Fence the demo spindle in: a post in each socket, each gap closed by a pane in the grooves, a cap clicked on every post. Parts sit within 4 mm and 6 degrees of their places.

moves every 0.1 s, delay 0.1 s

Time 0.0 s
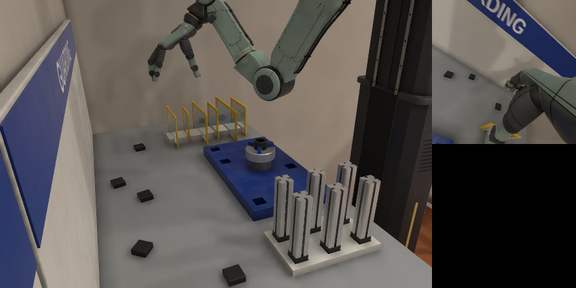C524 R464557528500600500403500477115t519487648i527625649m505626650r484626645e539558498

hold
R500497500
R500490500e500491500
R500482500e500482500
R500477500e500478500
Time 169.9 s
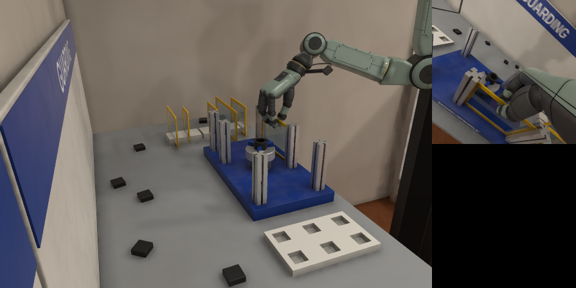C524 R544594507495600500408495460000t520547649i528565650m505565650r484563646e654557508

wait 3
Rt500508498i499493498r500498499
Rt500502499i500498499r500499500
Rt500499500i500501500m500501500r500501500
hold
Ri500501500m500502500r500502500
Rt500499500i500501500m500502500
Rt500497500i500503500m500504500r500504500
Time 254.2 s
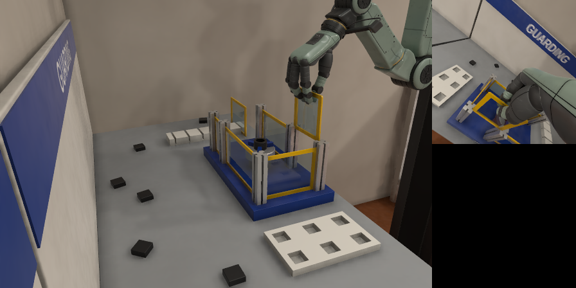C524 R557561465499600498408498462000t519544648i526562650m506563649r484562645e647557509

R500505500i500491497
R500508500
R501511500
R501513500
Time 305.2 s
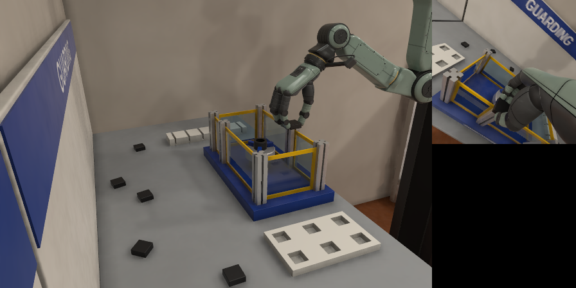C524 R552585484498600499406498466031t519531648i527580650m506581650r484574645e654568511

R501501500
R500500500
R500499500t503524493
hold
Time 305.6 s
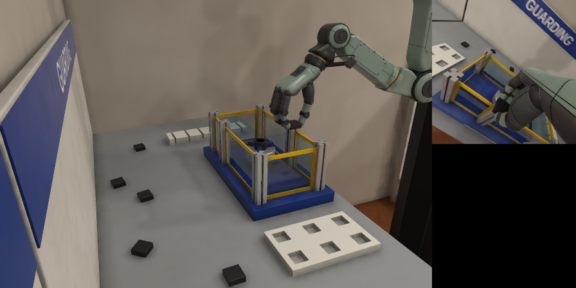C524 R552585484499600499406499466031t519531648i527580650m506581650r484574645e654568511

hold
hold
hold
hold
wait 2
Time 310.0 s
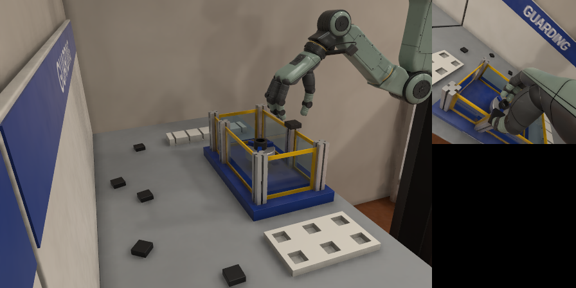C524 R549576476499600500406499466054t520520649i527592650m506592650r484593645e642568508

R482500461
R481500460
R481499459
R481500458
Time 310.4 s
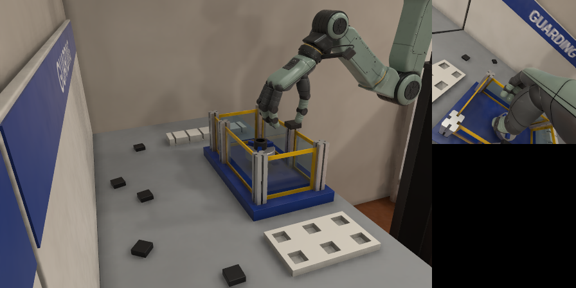C524 R542576461499600500406499466054t520520649i527592650m506592650r484593645e634567504

R481501458
R481501458
R481500458499499501500
R481499459
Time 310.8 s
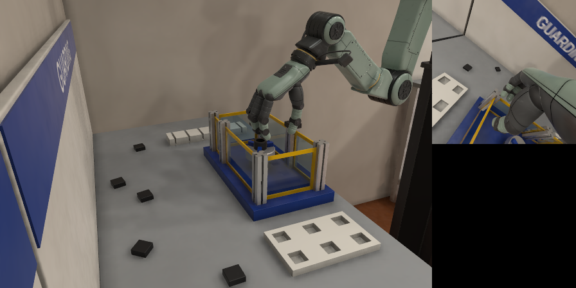C524 R532576440499600500406499466054t520520649i527592650m506592650r484593645e620563492

R481499460
R481500460
R481500460
R480500460
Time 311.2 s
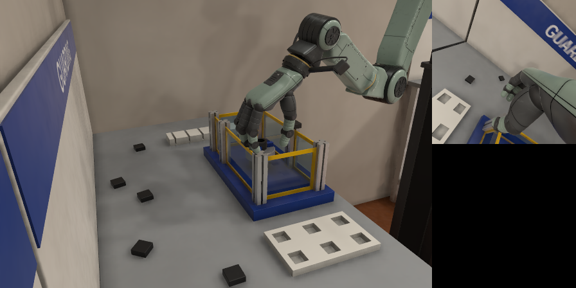C524 R524576422499600500406499465054t520520649i527592650m506592650r484593645e610557481

R480500459
R480500459
R480500462
R481504463499499500500
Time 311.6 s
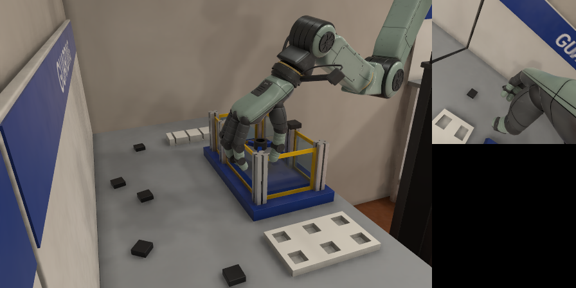C524 R516576405499600500406499465054t520520649i527592650m506592650r484593645e604551472

R482510465
R485520469499500501500
R487529473
R488532478
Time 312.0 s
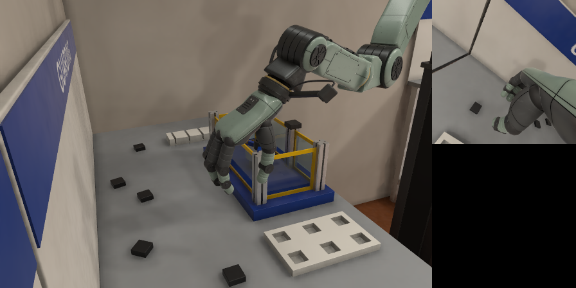C524 R508582388500600500407500464054t520520649i527592650m506592650r484593645e595540460

R489529480
R491522485
R494515490
R497509496
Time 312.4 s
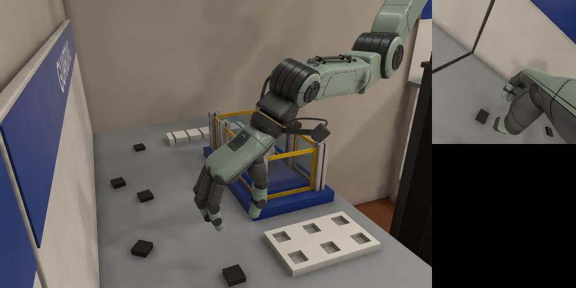C524 R504593380500600500407500464054t520520649i527592650m506592650r484593645e592533455

hold
hold
hold
hold
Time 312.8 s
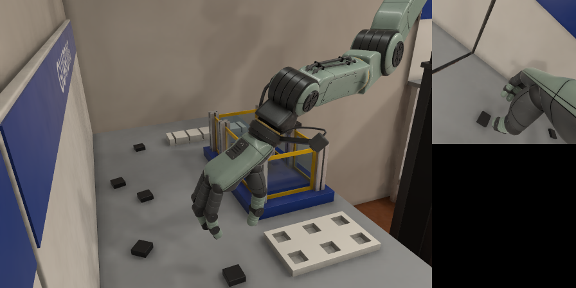C524 R503595379499600499407499464054t520520649i527592650m506592650r484593645e592533455

hold
R500501500
R500506500e500506499
R500514500e500514499
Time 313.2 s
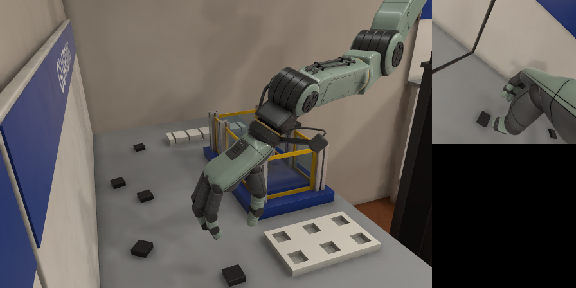C524 R503596379499600499407499464054t520520649i527592650m506592650r484593645e591534455

R500521500e500519500
R500525500e500519499
R500523500e500518499
R500518500e500518500
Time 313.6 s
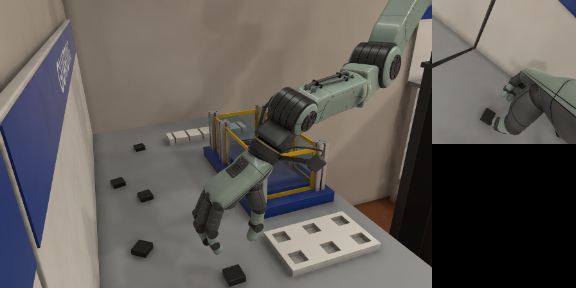C524 R503606379499600499407499464054t520520649i527592650m506592650r484593645e591542455

R500517500e500519500
R500518500e500520500
R500519500e500520500
R500518500e500519500
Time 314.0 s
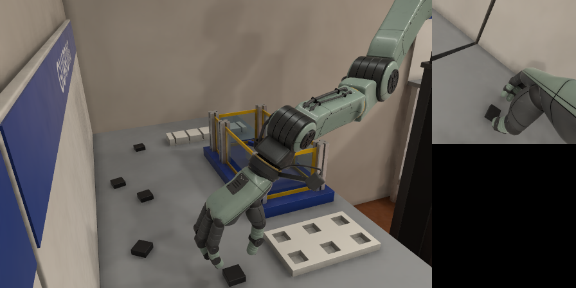C524 R503613379499600499407499464054t520520649i527592650m506592650r484593645e591548455

R500515500e500519500
R500507500e500514500
hold
hold
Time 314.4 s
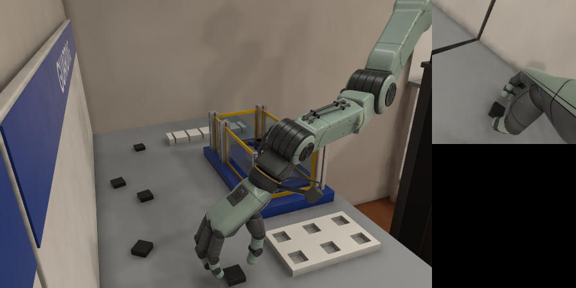C524 R503618379499600499407499464054t520520649i527592650m506592650r484593645e592556455

hold
hold
R500504501
R499508502
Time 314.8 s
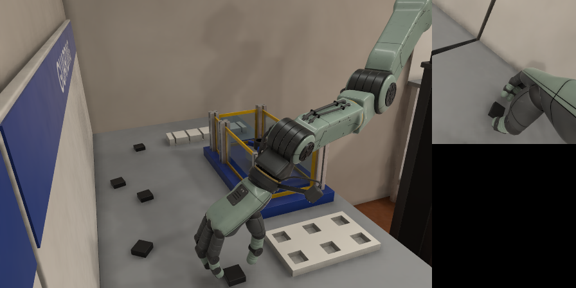C524 R503618379499600499407499464054t520520649i527592650m506592650r484593645e592556455

R499510502
R499510501
R500509501
R500507500
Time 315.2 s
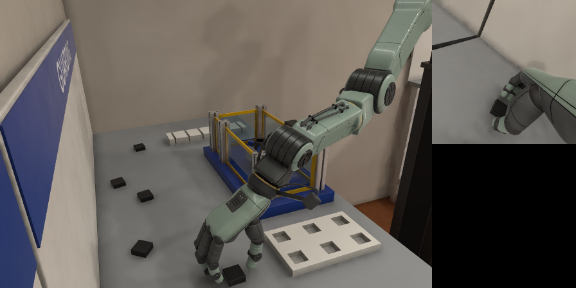C524 R503623380499600499407499464054t520520649i527592650m506592650r484593645e591556455

R500505500
R500503500
hold
R500501500
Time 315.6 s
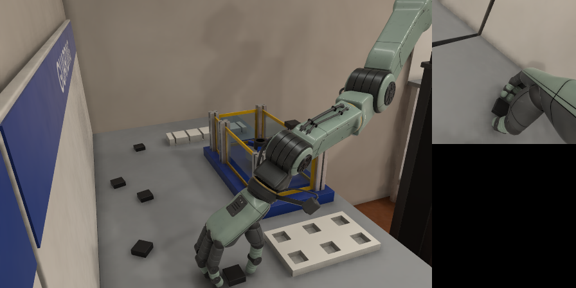C524 R503625380499600499407499464054t520520649i527592650m506592650r484593645e591555455

hold
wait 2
Rt500504500i500496500m500495500r500497500
Rt500505500i500494500m500494500r500495500
Rt500505500i500494500m500494500
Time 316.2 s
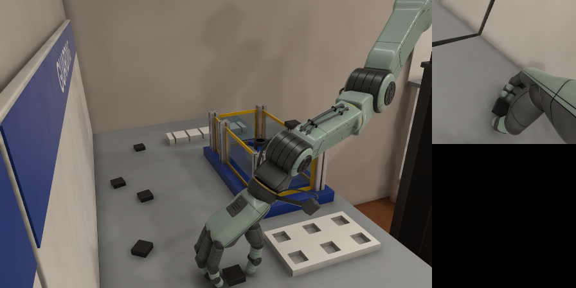C524 R503625380499600499407499464050t520521649i527590650m506590650r484591645e591555455

Rt500505500i500494500m500494500r500495500
Rt500504500i500494500m500494500r500495500
Rt500504500i500494500m500494500r500495500
Rt500504500i500494500m500494500r500495500
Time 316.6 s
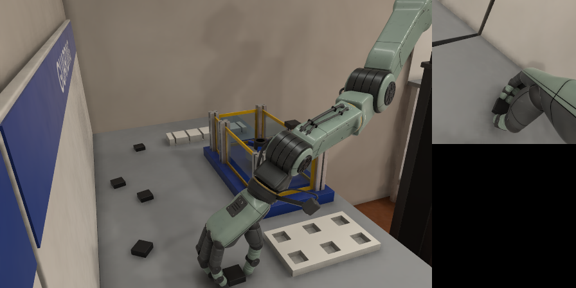C524 R503625380499600499407499464038t520526649i527583650m506583650r484586645e591555455

Rt499500500i500494500m500494500r500495500
Rt500509498i500495498m500497498r500493500
Rt501520495i500491497m500496497r500494500
Rt503529492i500488496m500495497
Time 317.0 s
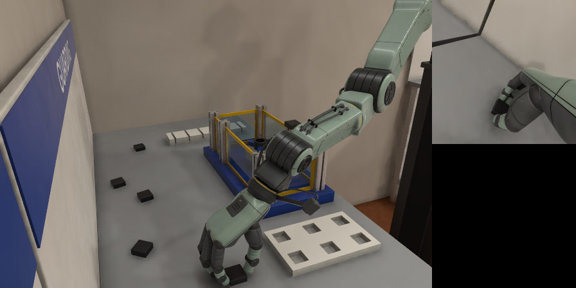C524 R503625380499600499407499464033t519527649i527579650m506579650r484578645e591555455

Rt503526493m500493497
Ri499485496m500491497r500498500
R500498500
R500492500e500493500
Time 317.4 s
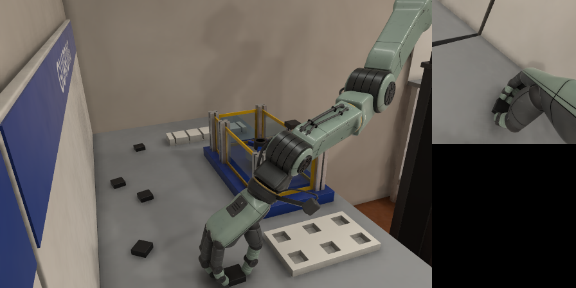C524 R503625380499600499407499464031t520530648i527580650m505580650r484574645e591555455

R500484500e500484500
R500477500e500479500
R501473501e501480501
R501475501e500479500
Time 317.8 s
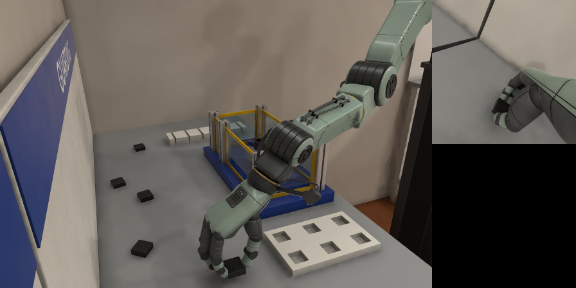C524 R503617380499600499407499464031t520530648i527580650m505580650r484573645e591548455

R500478500e499478499
R499480500e499478499
R500479500e500479500
R500481500e500478499
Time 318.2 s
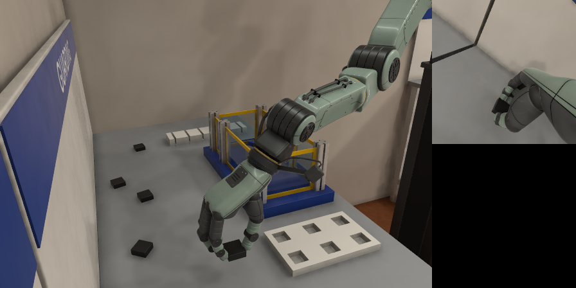C524 R503607380499600499407499464031t520530648i527580650m505580650r484573645e591538455

R500488500e499480499
hold
hold
R500500500
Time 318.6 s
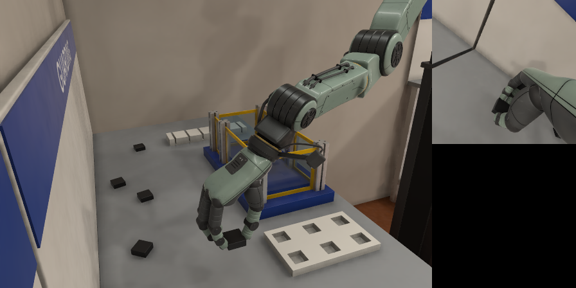C524 R503603380499600499407499464031t520530648i527580650m505580650r484573645e591533455

hold
hold
R503494504
R506487508
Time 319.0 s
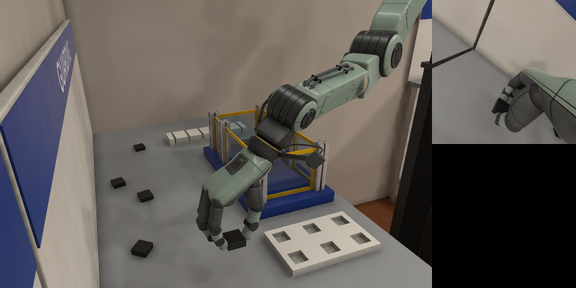C524 R503602380499600499407499464031t520530648i527580650m505580650r484573645e592534456

R509481512t501524493
R513476515
R516471518
R517468519
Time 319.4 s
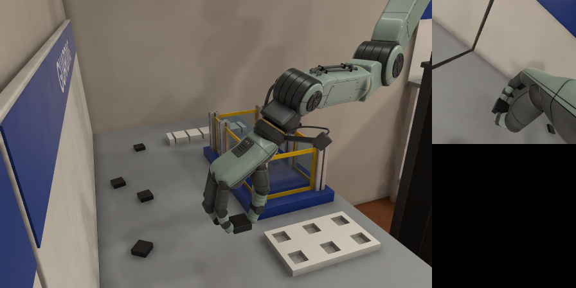C524 R508593385498600499407498464031t519530648i527580650m505580650r484573645e598543462

R517467521
R518468522
R522475526
R527486530
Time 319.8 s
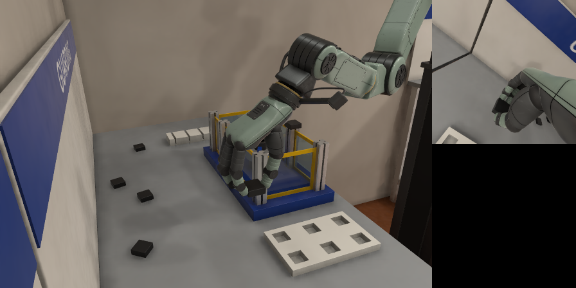C524 R516579395498600498407497464031t519530648i527580650m505580650r484573645e604550468

R530494533
R530496536
R529498536
R527500535
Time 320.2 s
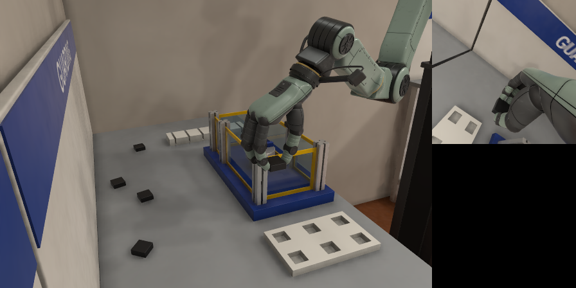C524 R529576410498600498407497464031t519530648i527580650m505580650r484573645e614559479

R528501535
R529501535
R530500535
R530500535
